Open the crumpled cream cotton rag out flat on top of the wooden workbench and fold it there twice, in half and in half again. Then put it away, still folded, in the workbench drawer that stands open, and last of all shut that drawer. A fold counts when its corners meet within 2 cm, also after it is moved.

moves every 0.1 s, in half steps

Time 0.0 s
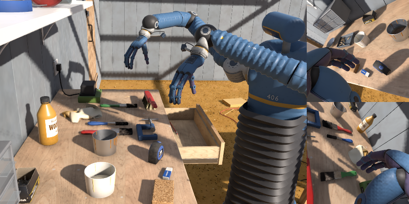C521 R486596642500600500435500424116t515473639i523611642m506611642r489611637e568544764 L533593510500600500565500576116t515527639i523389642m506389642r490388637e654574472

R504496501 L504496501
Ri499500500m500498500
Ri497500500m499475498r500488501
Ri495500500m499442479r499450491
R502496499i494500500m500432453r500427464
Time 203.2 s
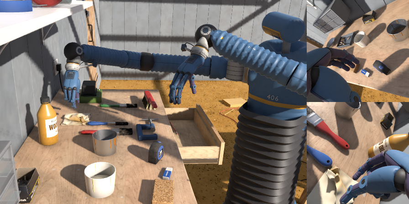C521 R415626572500599516495516401023t516514645i515569642m506536578r491532570e496597673 L533593510500600500565500576116t515527639i523389642m506389642r490388637e654575472

R470464556475520502500e508504556
R478472543480516502500
R488478529486510502500m500499502
R496488514
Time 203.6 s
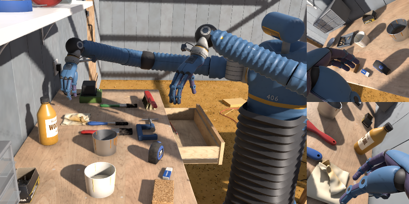C521 R410621580500600501484501401023t516514645i515569642m506535578r491532570e497597685 L533593510500600500565500576116t515527639i523389642m506389642r490388637e654575471

R500494506498502501500
L504498499
hold
hold
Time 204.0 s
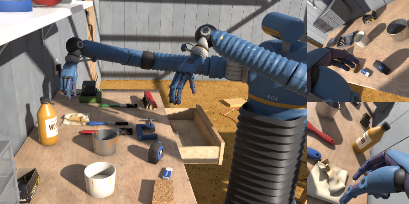C521 R409620581500600500483500401024t516514645i515569642m506535578r491532570e497597686 L533593510500600500565500576116t515527639i523389642m506389642r490388637e654575471

L503496501
R506498498498502501500t499497499i500503500
R508504498494504502500
R511510496487508504500i500502500
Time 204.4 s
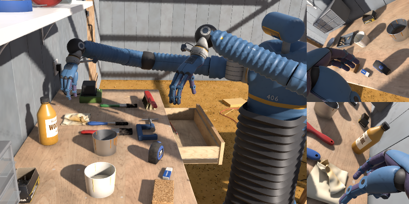C521 R410622581499600497481497402026t516512644i515572642m506535578r491532570e498598687 L532593510500600500565500576116t515527639i523389642m506389642r490388637e654575471

R518518492479514507500
R522524491475518506500
R524528490471518507500
R522530489473516509500
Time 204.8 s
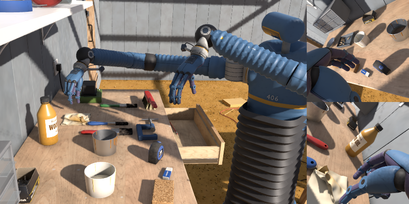C521 R414628577492597479470478407026t516512644i515572642m506535578r491532570e501603700 L533593510500600500565500576116t515527639i523389642m506389642r490388637e654575471

R520534489475516508500
R518538490480512504500 L504496499
R511542496486508502500
R508540498
